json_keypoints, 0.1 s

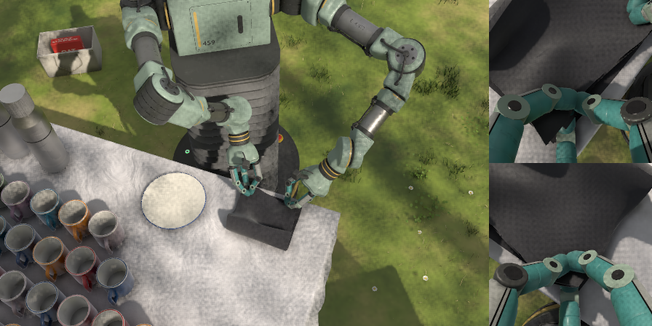R 451 7 27, 57 3 -82, -37 -88 -29, 0, tips 0 -8 146, 7 -1 147, -8 3 149. L 511 121 20, 11 -67 -74, -79 -51 34, 1, tips 0 9 143, 8 4 141, -3 -7 143. Camera 1193 -54 1278, -56 4 -83, 15 99 -5
{"right": {"points": [382.5, 2.9, 125.8, 454.5, 15.5, 30.0, 447.1, -2.2, 24.3], "thumb": [0.0, -7.6, 146.2], "index": [6.7, -0.9, 147.3], "middle": [-7.9, 3.4, 149.0]}, "left": {"points": [497.3, 200.7, 108.8, 502.5, 115.2, 24.0, 519.5, 126.2, 16.7], "thumb": [0.0, 9.3, 143.3], "index": [7.9, 4.3, 140.9], "middle": [-3.1, -7.4, 143.4]}}

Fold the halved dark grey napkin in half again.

{"right": {"points": [388.8, -0.2, 126.6, 460.5, 12.5, 30.7, 453.2, -5.2, 25.0], "thumb": [0.0, -11.6, 145.2], "index": [7.7, 3.1, 144.3], "middle": [-6.9, 4.4, 144.0]}, "left": {"points": [501.2, 196.5, 115.4, 507.5, 111.7, 30.1, 523.2, 122.0, 23.4], "thumb": [0.0, 13.3, 145.3], "index": [11.9, -1.7, 144.9], "middle": [-9.1, -5.4, 144.4]}}
